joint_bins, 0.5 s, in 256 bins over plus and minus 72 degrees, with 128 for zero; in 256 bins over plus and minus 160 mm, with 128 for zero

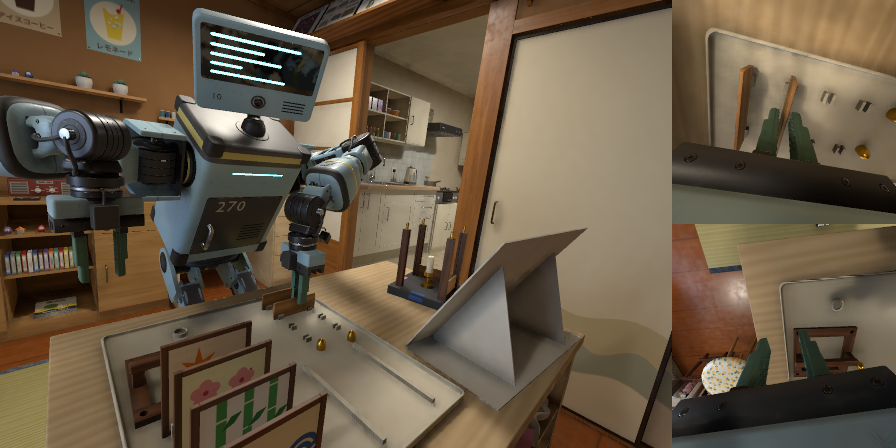R joints 108 88 -67 125 95 -98 36, 379 -424 158, 0 0 -100, -2 100 0, 36. L joints 138 -5 -120 87 110 -61 -14, 463 -71 45, 0 0 -100, 99 -11 0, 14. Torso joints 328. Base. Camera 957 -531 360, -64 74 -19, 74 67 9

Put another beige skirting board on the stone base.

128 128 128 128 128 128 128 84 131 130 131 130 129 125 128 0 128 128 128 128
